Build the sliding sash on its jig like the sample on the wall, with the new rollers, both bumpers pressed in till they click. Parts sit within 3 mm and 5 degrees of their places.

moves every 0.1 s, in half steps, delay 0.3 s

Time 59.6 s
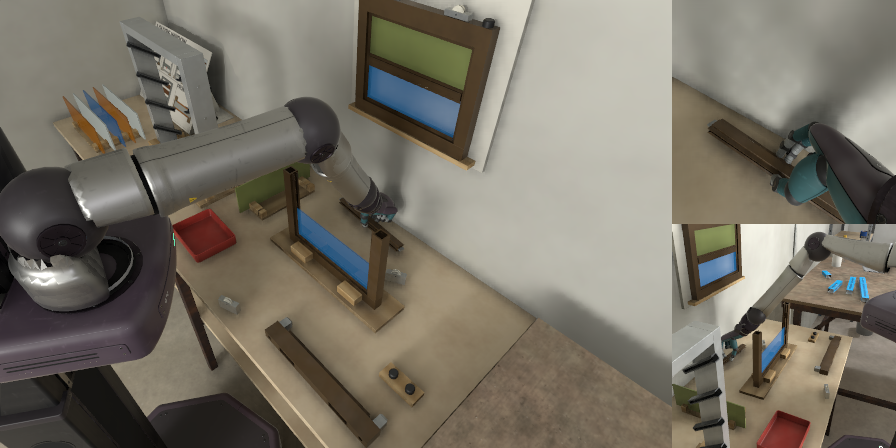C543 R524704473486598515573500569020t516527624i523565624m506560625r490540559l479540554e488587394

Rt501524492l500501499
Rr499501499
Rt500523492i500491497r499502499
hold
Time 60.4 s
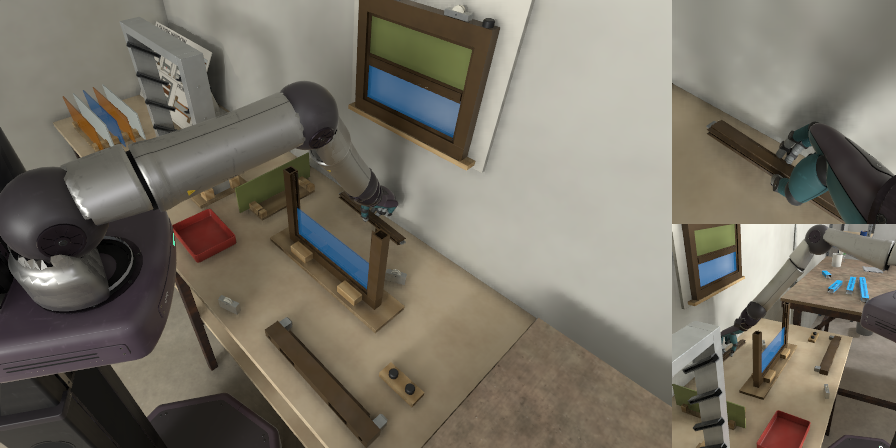C543 R524699473486598515573500569020t515527624i523565624m505560625r490543556l478542551e488581395

R483390473500496498500
R475376471496492492500
R465378469493486486500
R461400474485478479500e450394500
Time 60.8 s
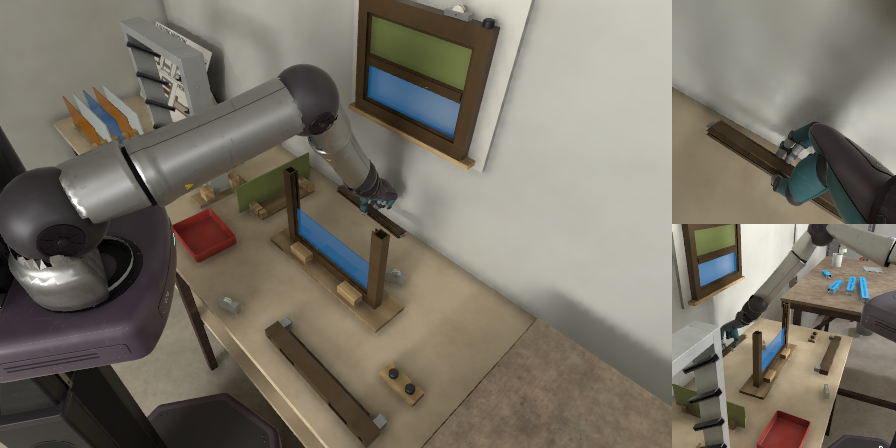C543 R523692472485598515572500569020t515527624i524565624m505560626r490543556l478542551e488574393

R461426478481474475500e443414518
R463452483479472473500e439434532
R463462483477470473500e436444538
R467468481477470473500e434452537
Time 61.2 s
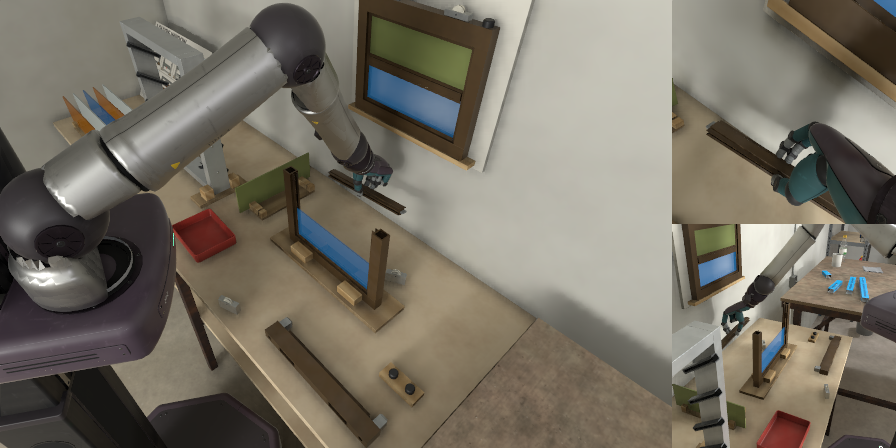C543 R518670467494599509565497576019t515527624i524565624m505560626r490543556l478542551e483553388

R469468481477470473500e435454535
R471470479477470473500
R473468479477470473500
R477468479477472471500
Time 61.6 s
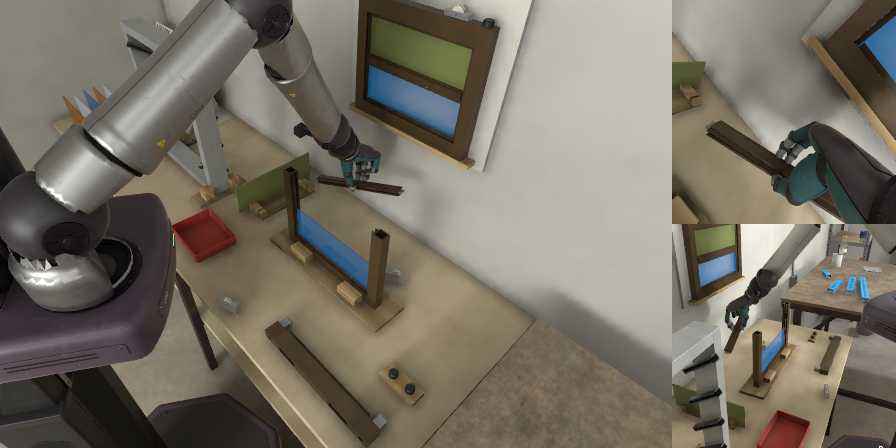C543 R512664464510599496550498587019t515527624i524565624m505560626r490543556l478542551e473542393

R479468479477472471500
R481468479477472473500
R483464477475472473500
R485462475475472473500t501523493i498491497m500484492
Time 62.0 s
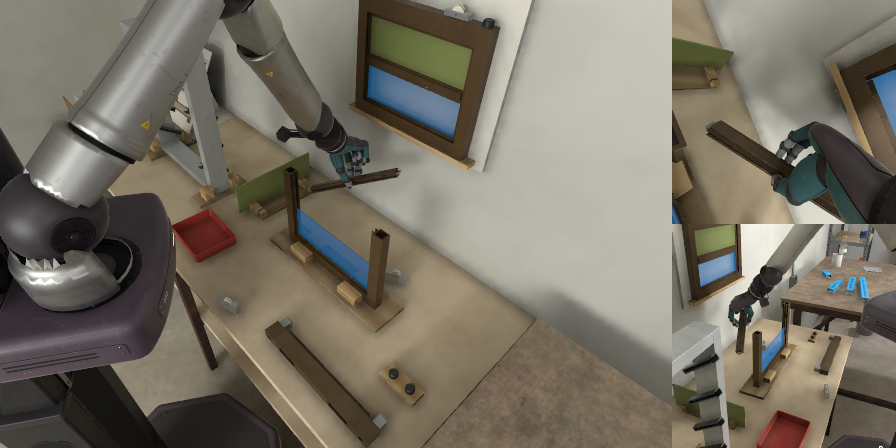C543 R509659461526596487536503593019t515527624i524565624m505560626r490543556l478542551e462535398

R485460475477472471500
R489458476477472471500
R489458474477472471500
R489458474475472473500
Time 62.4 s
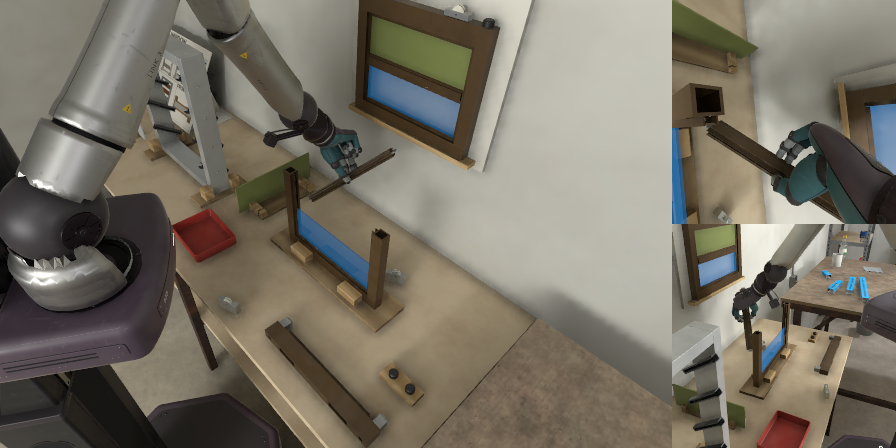C543 R507652457547586479519513597019t515527624i523565624m505560625r490543556l478542551e450529402

R491456474477472471500
R493452474477472471500
R493450472477472471500
R493448470475472471500
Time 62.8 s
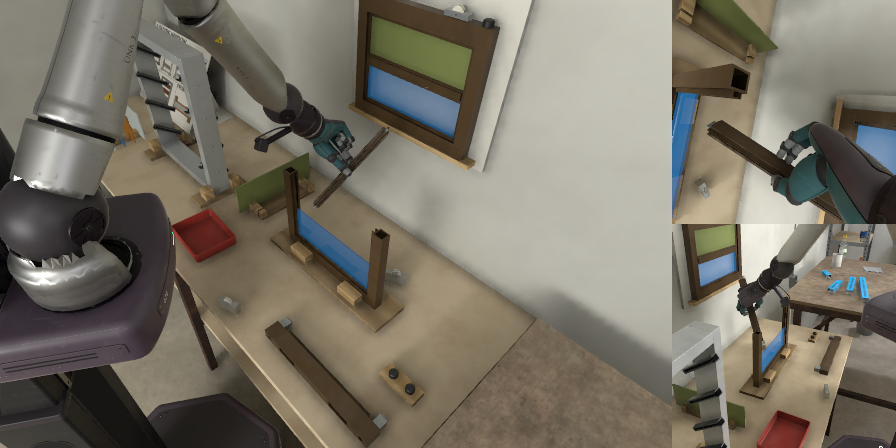C543 R506644452565573478505525597020t515527624i522564624m505560625r490543556l478542551e439525403

R493448468475474471500
R493448466475474471500e451480482
R493450464475474471500e457480478
R492452460475474471500e459480476
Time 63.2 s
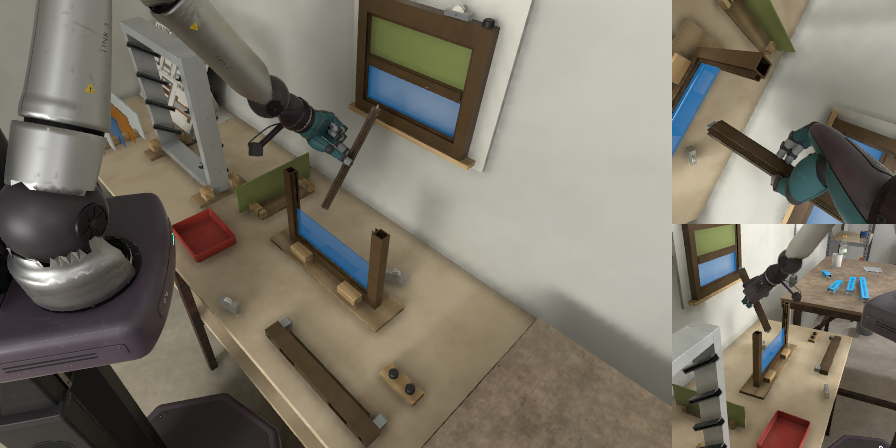C543 R505635448580557481494539592020t515527624i522564624m505560625r490543556l478542551e429521401

R490460458473474473500t500523492
R488474455471476475500
R488490457469476477500
R487506461467476479500
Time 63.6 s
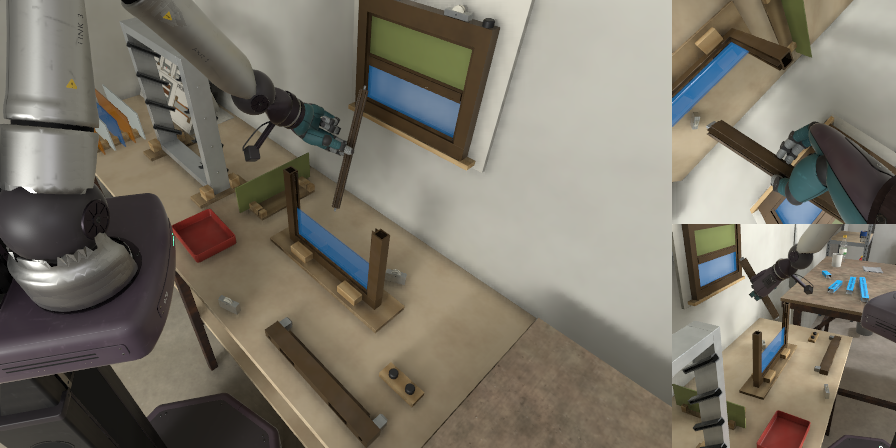C543 R505626442591540488488554583020t515527624i522564624m505560625r490543556l478542551e422517397

R489518468467476481500
R491526474465476483500
R491528480465476483500
R491528482465476483500
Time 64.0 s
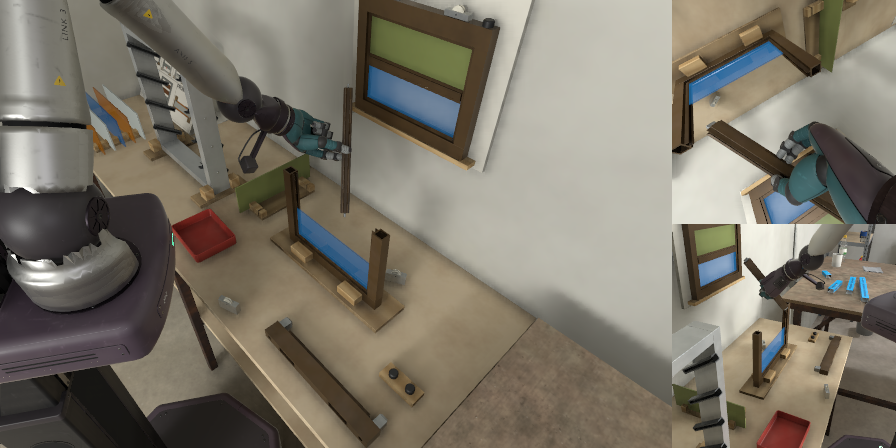C543 R503624436597525496485571569019t515527624i522564624m505560625r490543556l478542551e416516396

R491528484467476483500
R491528486467476483500
R492530488467476485500
R492530490465474485500
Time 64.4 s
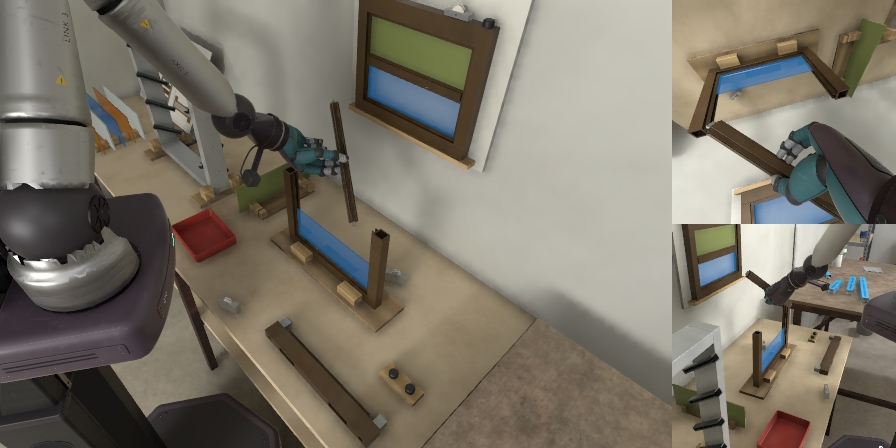C543 R502628433599514507484585550019t515527624i522565624m505560625r490543556l478542551e412520402

R490530492465474485500
R490530492467472485500
R488528492467472485500t499522493e479542533
R488530492467472485500e479544533
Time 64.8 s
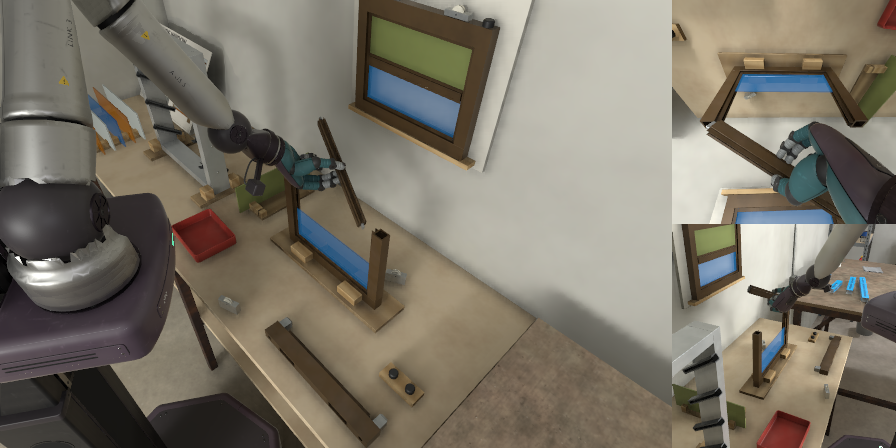C543 R500634432598508520487595528019t515527624i522565624m505560625r490543556l478542551e408526408

R488530492467474485500e473548533
R488532494467474485500
R486532493468476487500
R488528494476480491500
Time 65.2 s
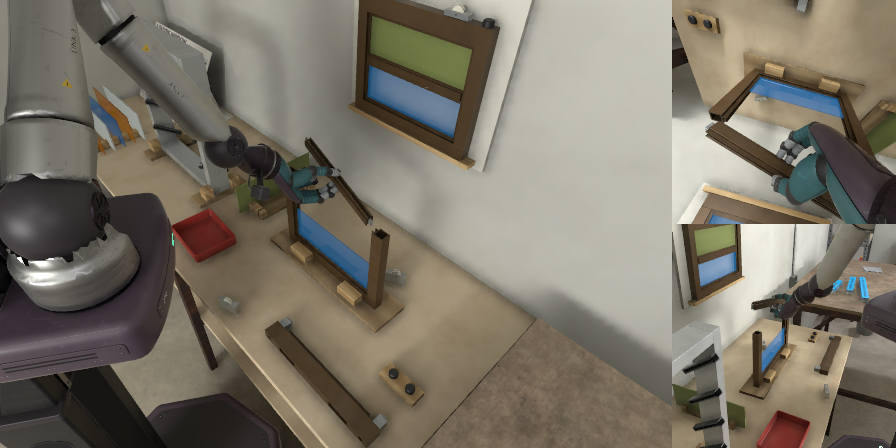C543 R498639431594504535493600506019t514527624i522564624m505560625r490543556l478542551e404533415

R492520496484486495500
R496510498492492498500
hold
R498500498
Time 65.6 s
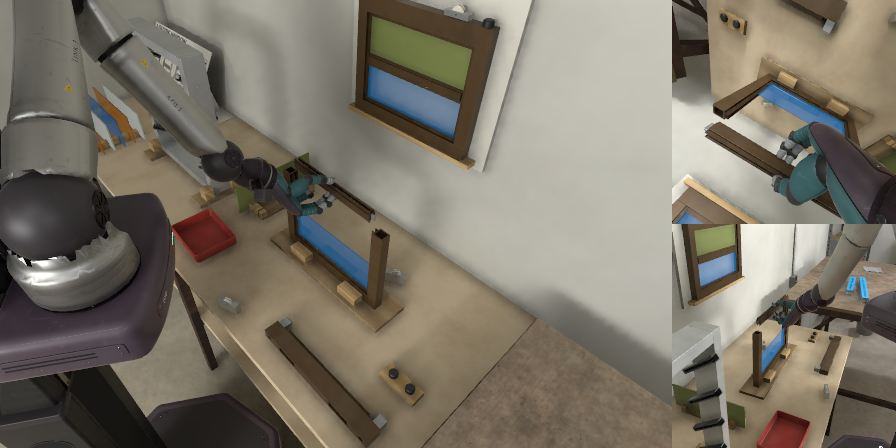C543 R496644431589504546501599489019t514527624i522564624m505560625r490543556l478542551e399542420

hold
hold
R508504490498500500500
R517510483496498500500
R517516485496498500500
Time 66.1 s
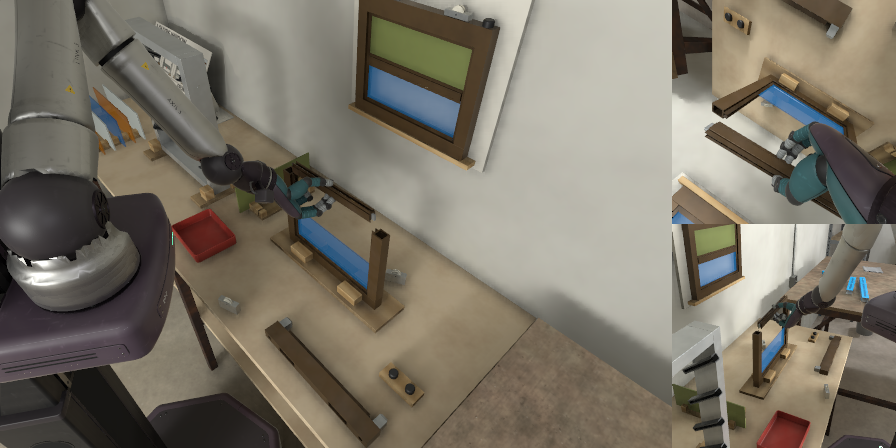C543 R496646431587505549502599486019t514527624i522564624m505560625r490543556l478542551e399544421

R508518490
R498514500t501523493
R490508506
R488504510
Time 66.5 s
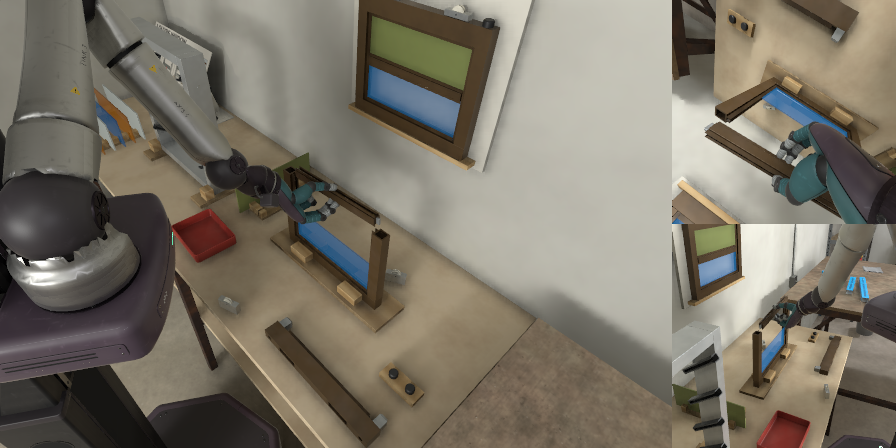C543 R498648429587506549502599484019t514527624i522564624m505560625r490543556l478542551e402545422

R488502510
hold
hold
R498498498
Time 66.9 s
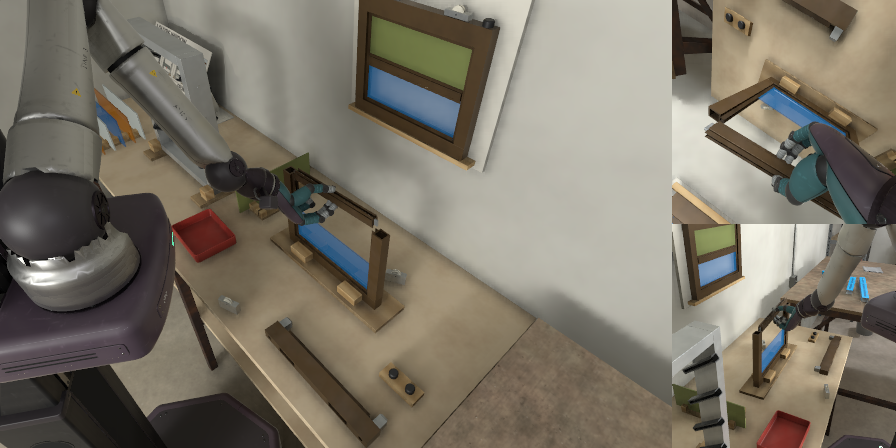C543 R497649430587506550502599484020t514527624i522564624m505560625r490543556l478542551e400547423

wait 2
R498500500
R498504502
R498506502504500502500
R498508500506500504500
R498508498506500504500
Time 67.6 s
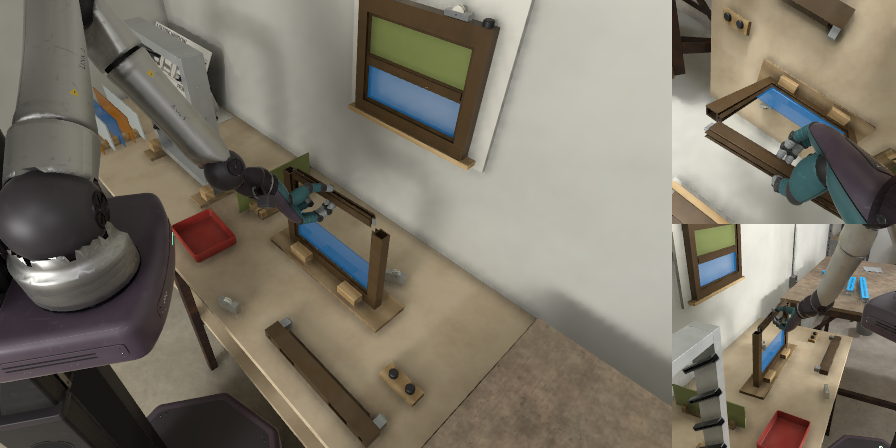C543 R496650431587506550502599484020t514527624i522564624m505560625r490543556l478542551e399548423

R500508496504498504500
R502512494
R502516494504500502500t502523493
R502522494504500502500e524514511
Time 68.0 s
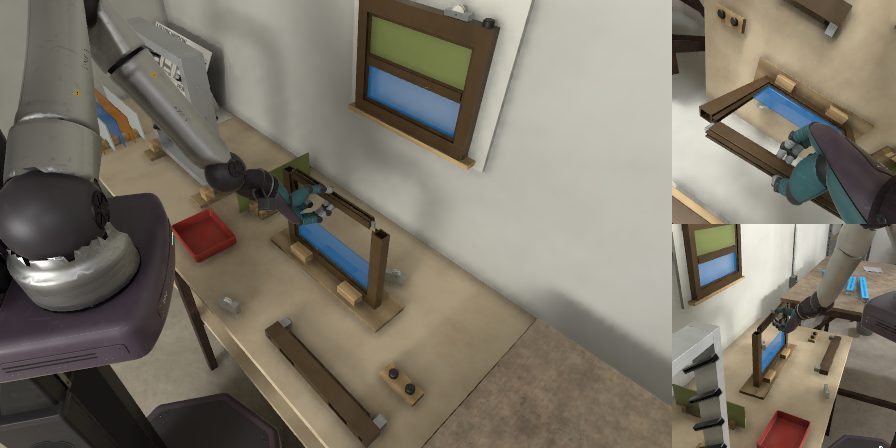C543 R496651432587506550501599486020t514527624i522564624m505560625r490543556l478542551e401548424

R502526496
R500520496502500502500
hold
hold
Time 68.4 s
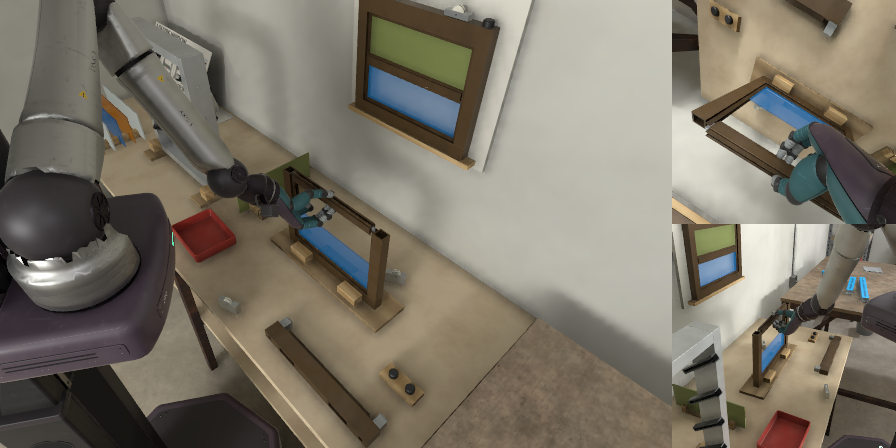C543 R496654431586507550499599488020t514527624i522564624m505560625r490543556l478542551e404549425

hold
R500498498
hold
hold
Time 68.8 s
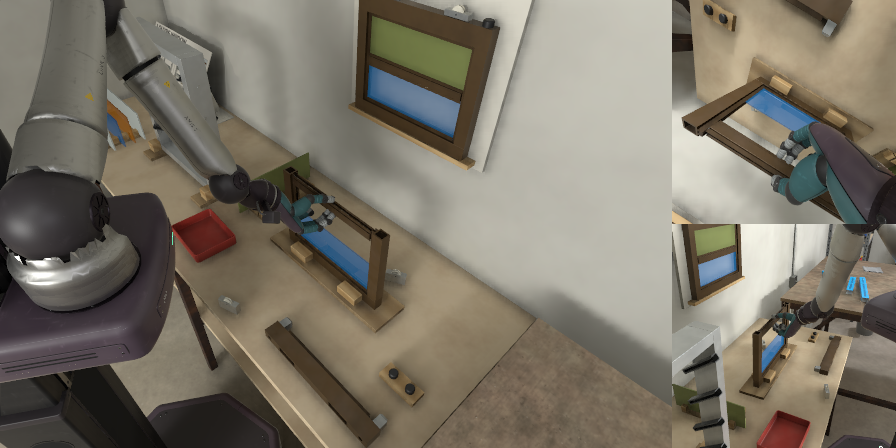C543 R496657431586507550498599489019t514527624i522564624m505560625r490543556l478542551e406551426

R500498498
hold
R500498498
hold
R500498498
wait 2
R500510498
R500522498
R500530498500500498500
R498532498
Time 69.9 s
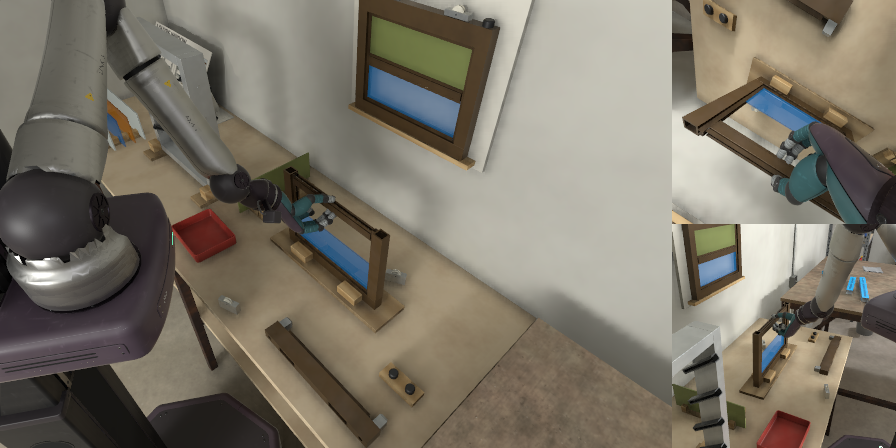C543 R496657431586507550498599489019t514527624i522564624m505560625r490543556l478542551e407551426

R498542498
R498550496
R500550496
R500540498
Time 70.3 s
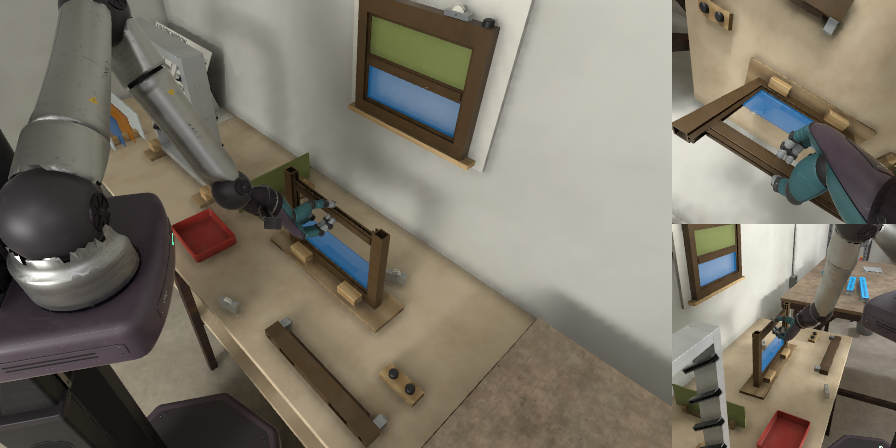C543 R497661431586507550499599489019t514527624i522564624m505560625r490543556l478542551e406556428

R498528498
R498516498
R500508498
hold
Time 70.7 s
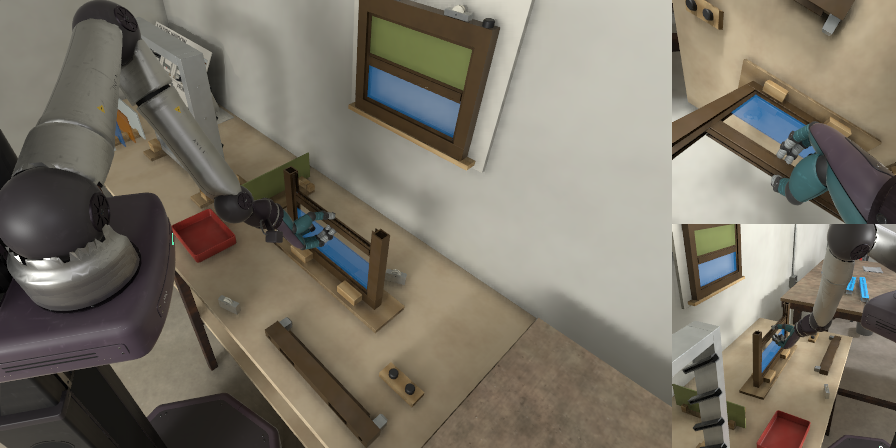C543 R497670431586506550499599489019t514527624i522564624m505560625r490543556l478542551e407565431

R500500498
hold
hold
Rt500512497i500496499m500491496
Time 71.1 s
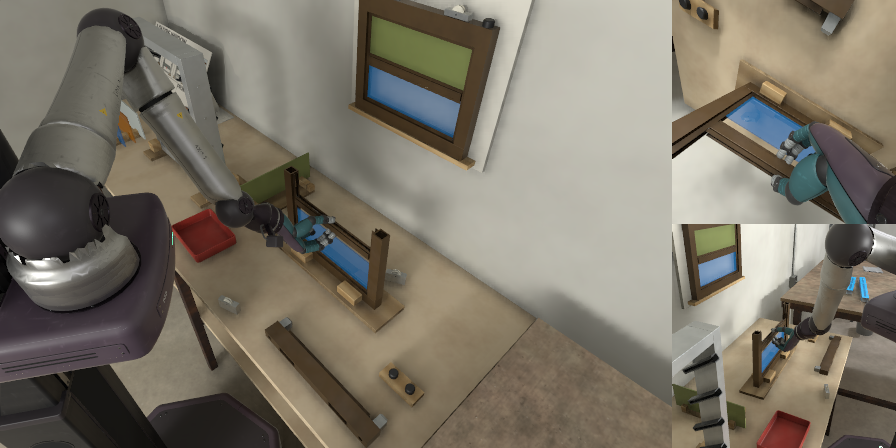C543 R497672431586506550499599489019t514527624i522564624m505560625r490543556l478542551e407568432

Rt500499500i500499500m500499500
Rt500498500i500502500m500502500
Rt500498500i500503500m500503500
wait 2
R498500496i500498500m500502500
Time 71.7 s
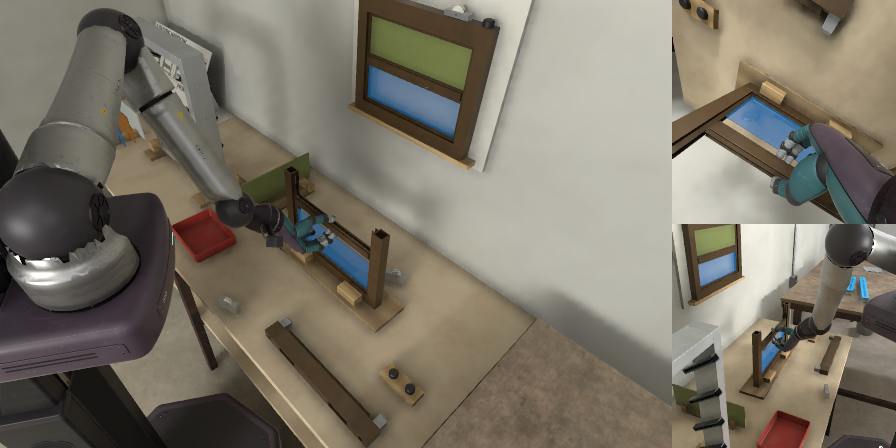C543 R496672431586507550499599489023t514524624i523565624m505560626r490543556l478542551e407568432

R494500494i500497500
R490502490
R488502490i500498500
R490504490
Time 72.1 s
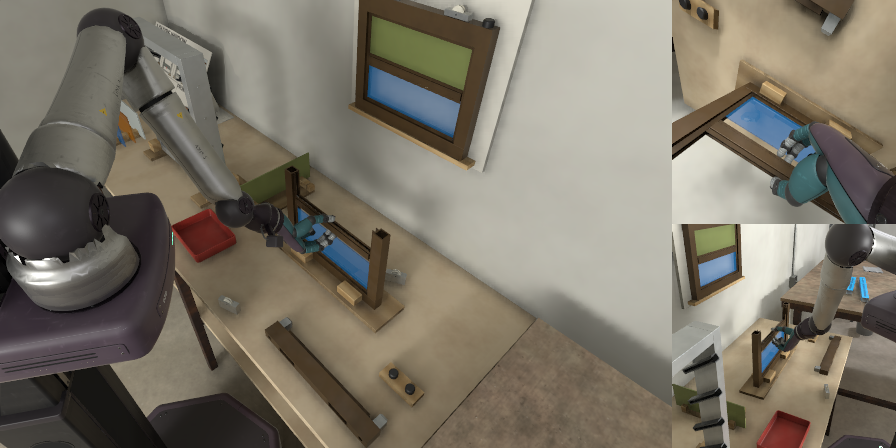C543 R496672431586507550499599489025t514524624i523567624m505562625r490543556l478542551e407568432

R492508492i500498499
R496514494i499498499e504516502
R498518496i500499500e504518504
R498520496m499499500e502520504
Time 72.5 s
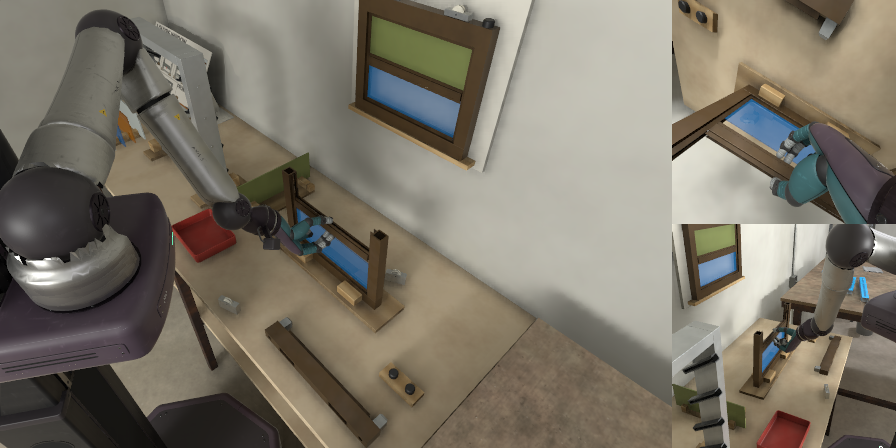C543 R495672430586507550499599489026t514523624i523565625m505564626r490543556l478542551e406568432

R498520498i500501500m499498500e500522504
R498516498t500501500
Ri500501500m500504500r500499502l500499501
Rm501505500
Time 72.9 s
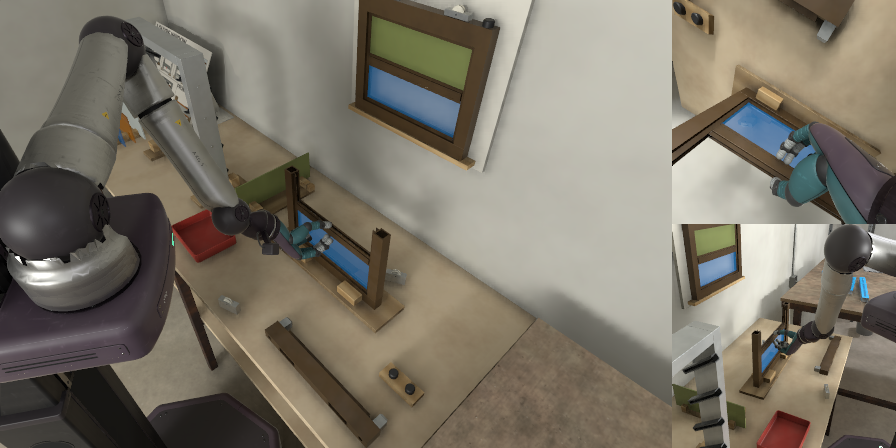C543 R494676429586507550499599489025t514523624i523563624m505565626r490543556l478542551e406571433

Ri501502501r500498503l501498502
Ri501503501m501502500r501497503l501499502
Rt501501500m501501500r500499506l501498503
R496498494r500500505l501499505
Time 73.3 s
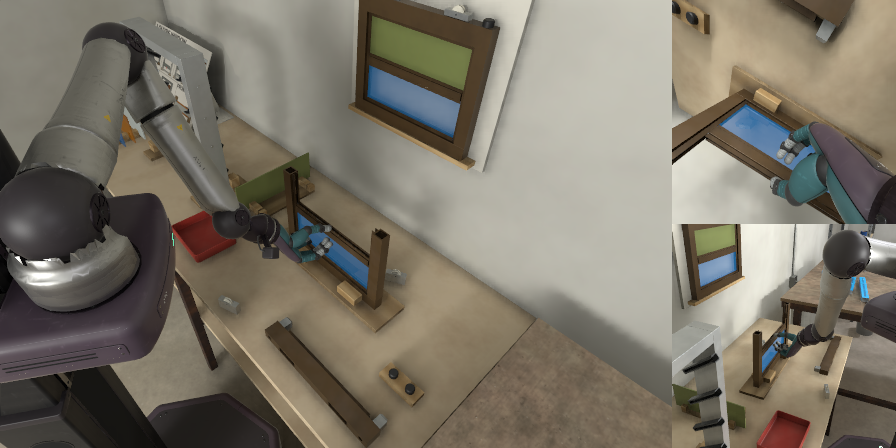C543 R494678429586506550499599489026t514524624i522564624m505567626r490542557l478541552e406574433

R488498488i500501500
R477494479r500500502
R465488469r500500502l500500502
R459482468500500502500t500503500m500498499
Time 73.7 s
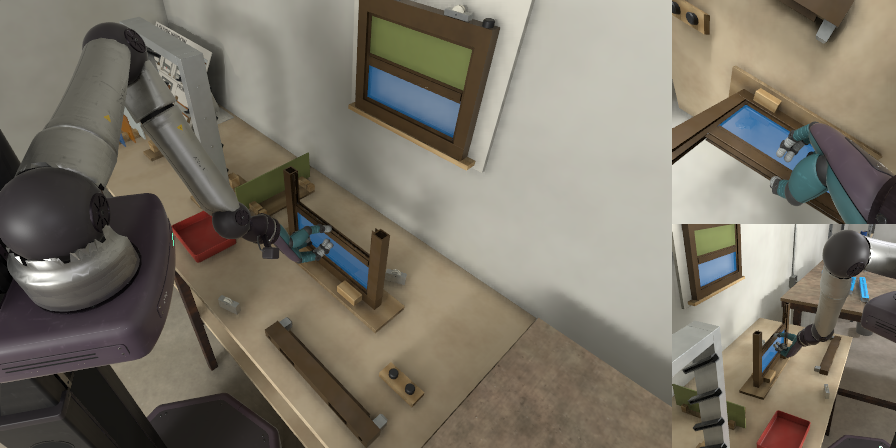C543 R494678429586507550499599489028t515525624i523567625m506568626r490540563l479539556e406573433

R461480476502502506500t500507499i500497500m500496499r500500499l500501500
R460490494507506514500t500502499i501500500m500498499r500500501l500500501
R456508510511510526500t500498500m500501500
R449524522515512535500r500500501
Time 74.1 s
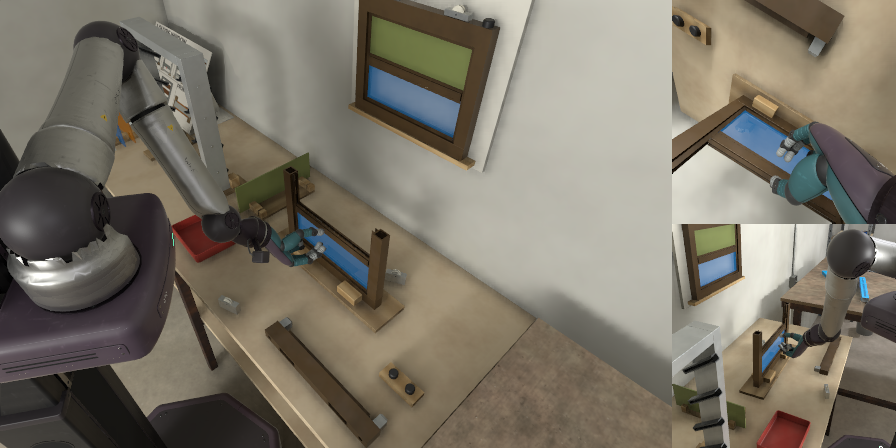C543 R489676424586507550499599489027t515526624i523568625m506568625r490540565l479539559e402572432

R449530530516512539500t500498501
R449534536518514539500
R448532542516514539500i499500500e568462489
R448532546516514539500e573466487
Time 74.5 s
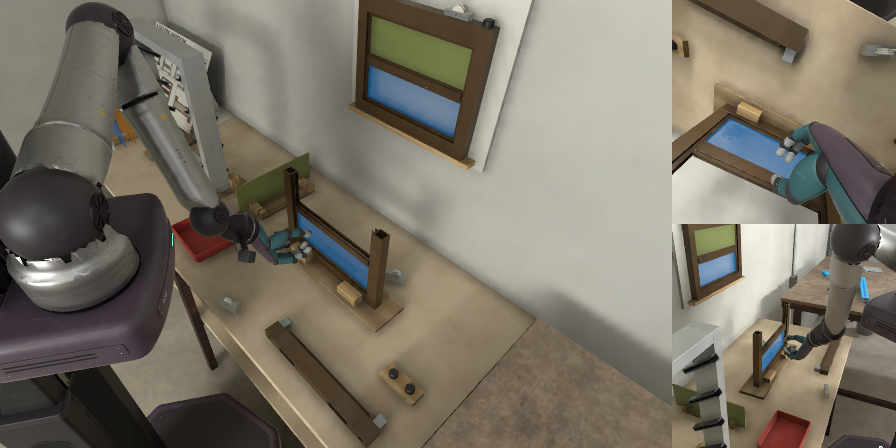C543 R481677425587516547485599494025t515527624i524568625m506567625r490540566l478539560e405564431

R448528548516514539500
R448526552516514539500
R448520554516516539500
R450518558516516539500
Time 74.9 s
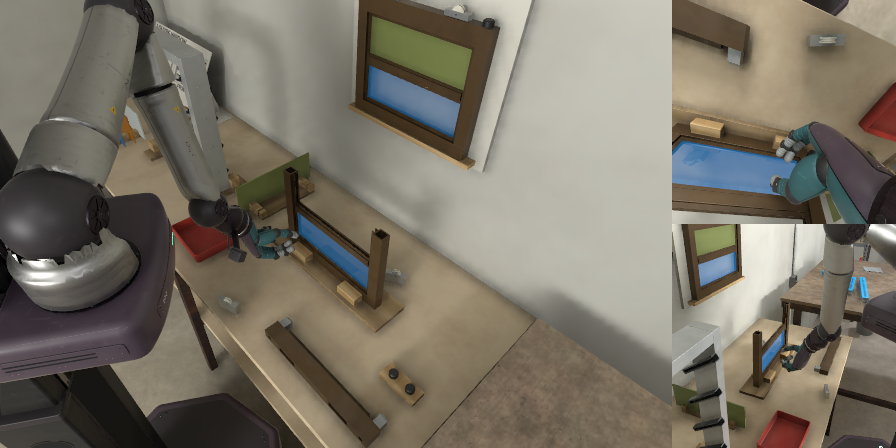C543 R473683431586530542465594505026t515526624i524568625m506567625r490540566l478539560e416557429

R452514562516516541500
R453508566516516541500
R455502570515516539500
R457498576515516539500
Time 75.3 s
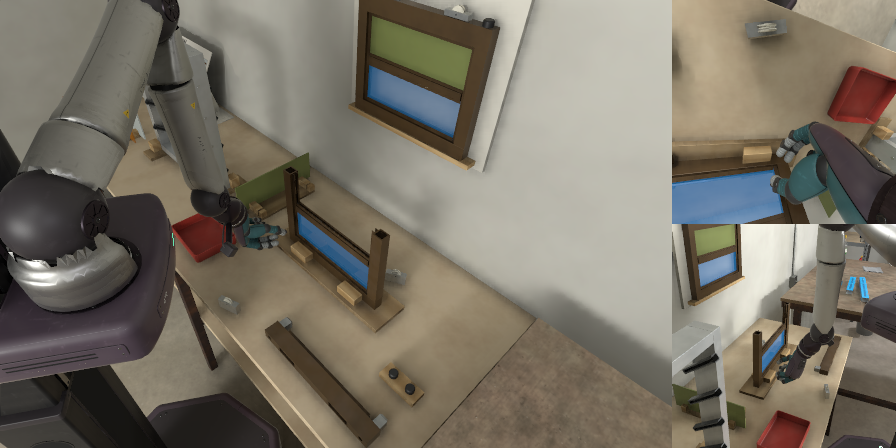C543 R464688440581545538446582518026t515526624i523568625m506567625r490540566l478539560e428553426

R461492581516516539500
R467486585516518539500e585508469
R475478587517518537500e583512467
R480472591517520537500
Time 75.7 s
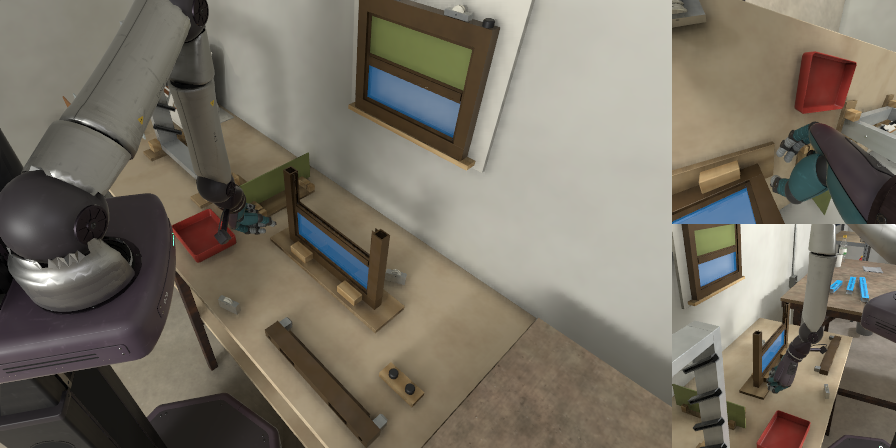C543 R454690454571562534429563533026t515526624i523568625m506567625r490540566l478539560e440552423

R488466596517520537500
R498458600517522535500
R510450600517524535500
R520444601519526533500
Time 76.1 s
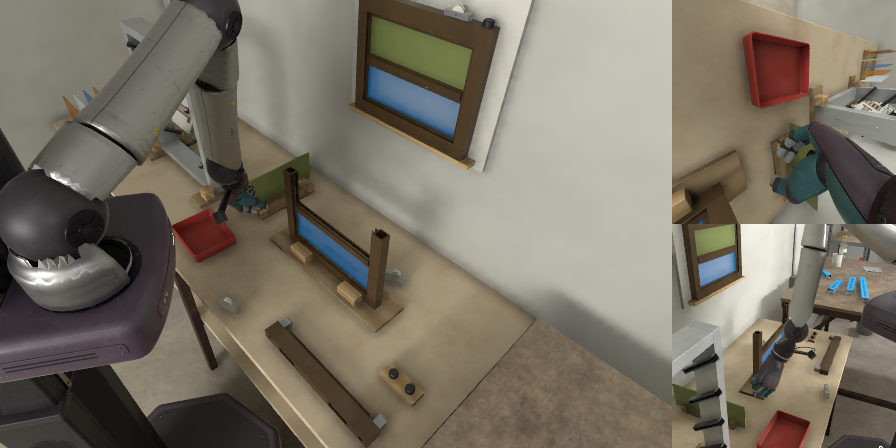C543 R449688470559573533422542547026t515526624i523568625m506567625r490540566l478539560e454553417

R534442599519526531500
R536450597517524527500
R528472595515522523500
R515496581513516517500
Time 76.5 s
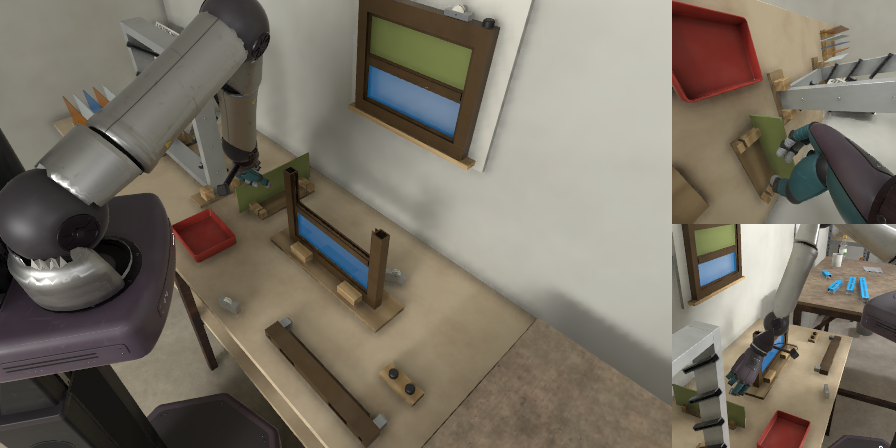C543 R449680488548581533424520561026t515526624i523568625m506567625r490540566l478539560e464556412

R502518556510508510500
R497522528
hold
hold
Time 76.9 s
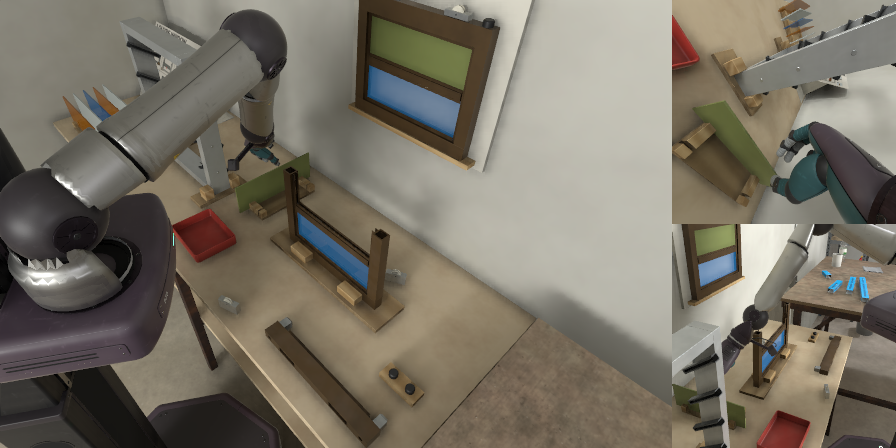C543 R454675505540585535431503572026t515526624i523568625m506567625r490540566l478539560e469563411

hold
hold
hold
R498498498
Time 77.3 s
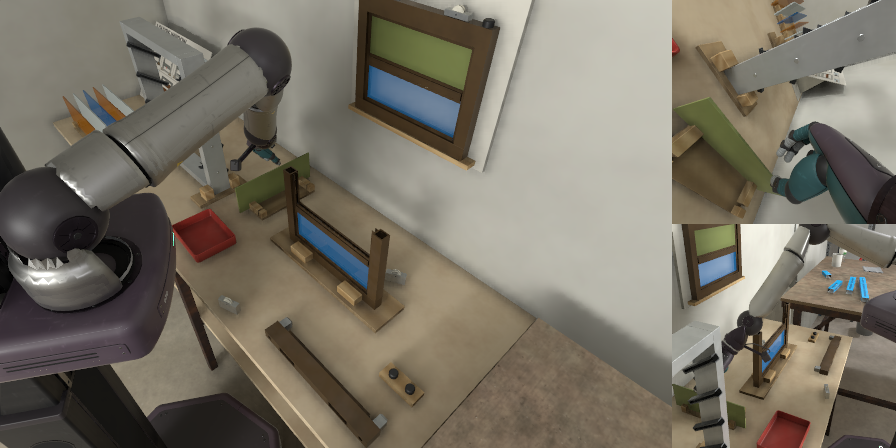C543 R454678509539585536432500573026t515526624i523568625m506567625r490540566l478539560e470568412

R496498498
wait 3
R500520498500502500500
R500540496
R500556496
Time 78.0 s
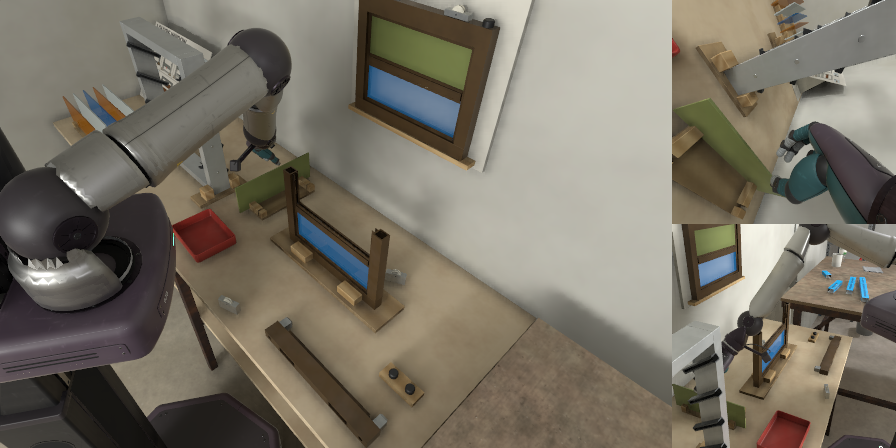C543 R454678509539585536432500573026t515526624i523568625m506567625r490540566l478539560e470568412

R498556498
R498546498
R498536498
R498520498
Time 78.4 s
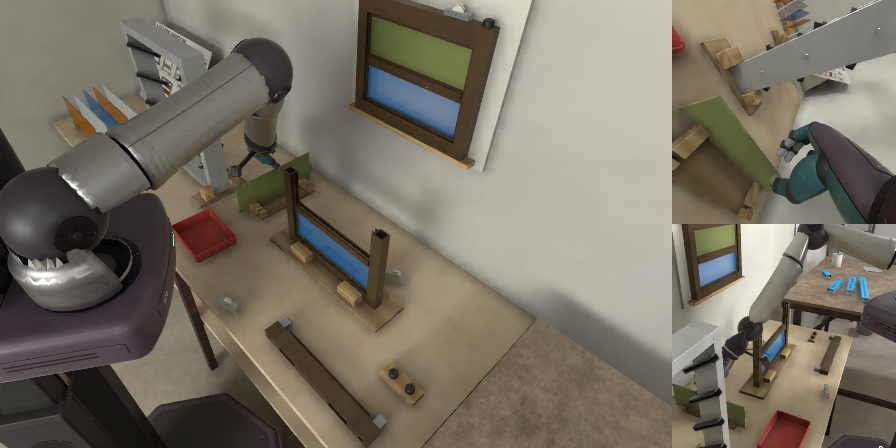C543 R454684508539585536432500574026t515526624i523568625m506567625r490540566l478539560e470573413

R498512496
hold
hold
hold
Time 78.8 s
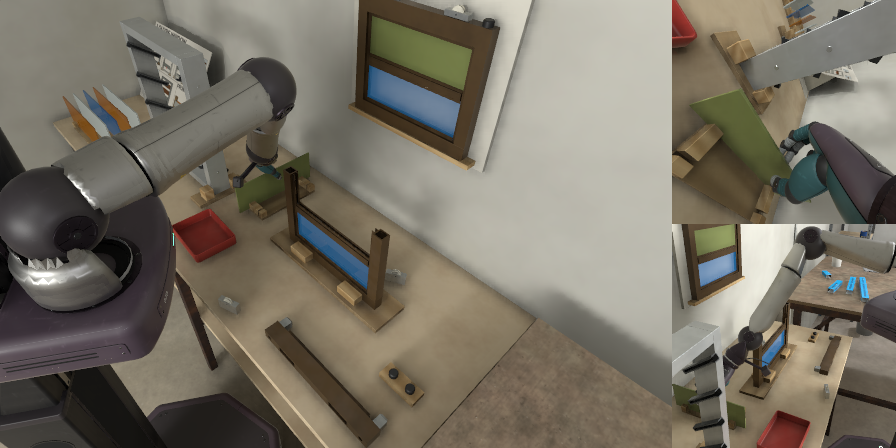C543 R454691509539585536432500574026t515526624i523568625m506567625r490540566l478539560e471580414

Rt500505500i500497501m500496501
hold
Rt500505500i500495500m500495500
Rt500505500i500493500m500494500
Rt500504500i500494500m500494500
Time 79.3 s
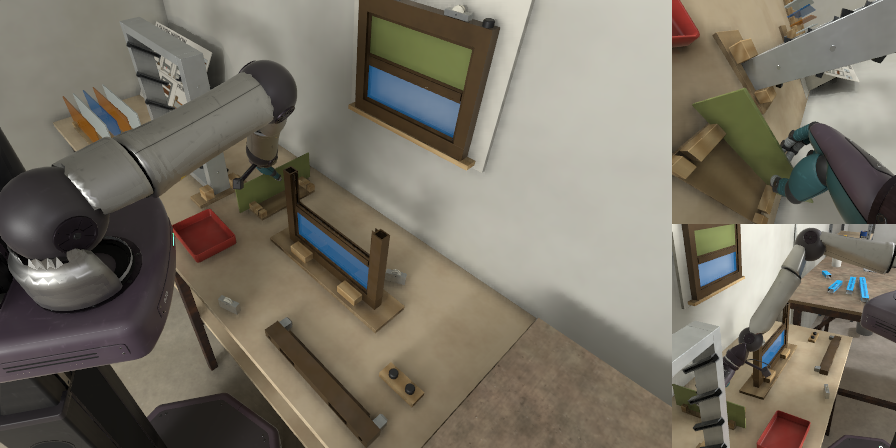C543 R454692508539585536432500574026t515526624i523568625m506567625r490540566l478539560e471581414

Rt500504500i500494500m500494500
Rt500505500i500493500m500494500
R500498498t500505500i500493500m500494500
Rt500505499i500494499m500495499
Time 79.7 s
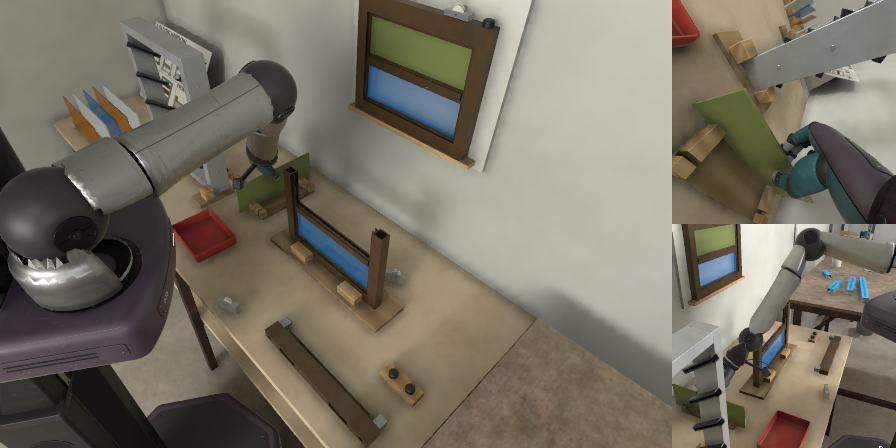C543 R454692508539585536432500574012t515533625i523561626m506560626r490540566l478539560e471581414

Rt500503499i500497499m500498499
Rt501510497i499495498m500496498r500500498l501500498
Rt501516494i498493497m500494496r500500497l501500497
Rt501517494i498492497m499493496r500500497
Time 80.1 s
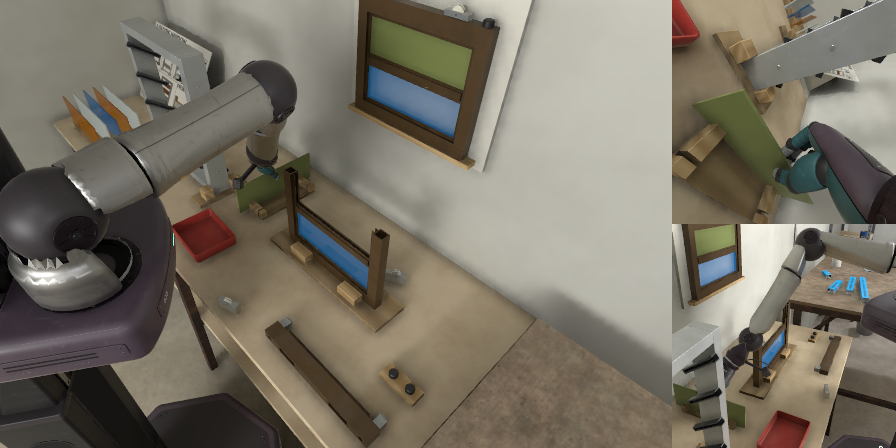C543 R454692508539585536432500574001t515537625i524553626m506553626r490540566l478539560e471581414

R498494498t501517494i498491497m499492496r500500497l501500497
R498488498r500500497
R498472498r500500497l500500498
R498456498i497491496r500500497l500500498
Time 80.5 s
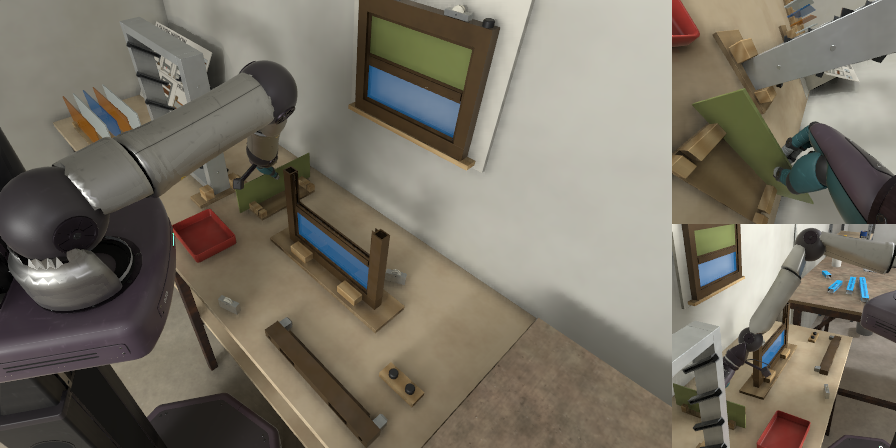C543 R454692508539585536432500574000t515539624i524553626m506553625r490540563l479539557e471581414

R498442498
R498440498t502516494r500501497l500501498
R498456498
hold
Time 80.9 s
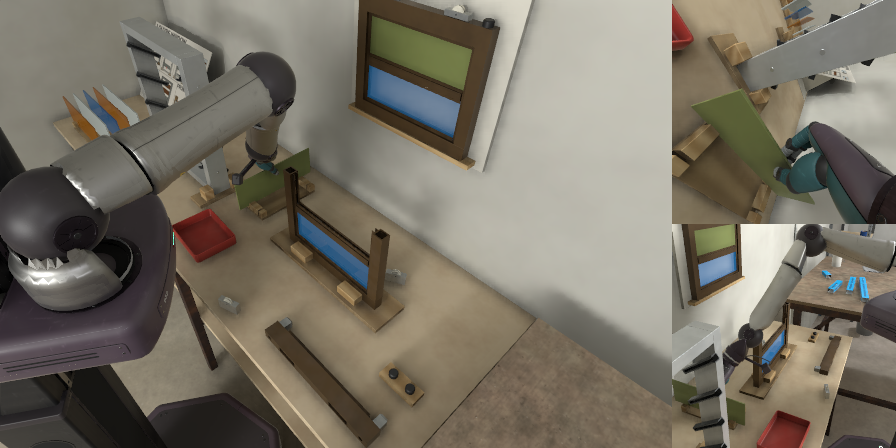C543 R454687508539585536432500574000t515539624i524553626m506553625r490540559l479539554e471578413

Rr500501499l500501499
hold
hold
R500474496504504502500r499501499l500501499
